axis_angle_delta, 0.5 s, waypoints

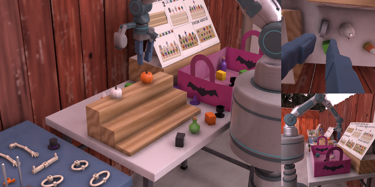R 630 10 172, -1 0 -100, 30 95 0, 23. Base. Camera -425 1415 861, 54 -72 -43, -80 -60 -1

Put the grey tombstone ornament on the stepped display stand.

position: 0.2 -0.2 -6.4; rotation: -0.21 -0.63 -0.75 0.9
base: 0.0 0.0 0.0
